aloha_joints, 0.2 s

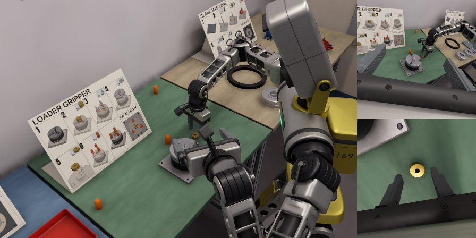R joints 81 58 -95 116 -101 81 11, 384 -229 41, 1 0 -100, 76 -66 1, 52. L joints 42 56 17 121 -60 86 -6, 342 223 424, 37 -88 -30, -92 -40 5, 110. Torso joints 425. Base. Camera 306 822 990, 11 -76 -64, -99 -13 -1
[0.733, 0.971, 0.298, 2.108, -1.052, 1.497, -0.096, 1.00, 1.411, 1.008, -1.660, 2.032, -1.754, 1.408, 0.187, 0.48, 0.425, 0.000, 0.000, 0.000]

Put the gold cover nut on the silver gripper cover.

[0.733, 0.971, 0.298, 2.108, -1.052, 1.497, -0.096, 1.00, 1.378, 0.994, -1.673, 2.006, -1.787, 1.376, 0.183, 0.48, 0.425, 0.000, 0.000, 0.000]
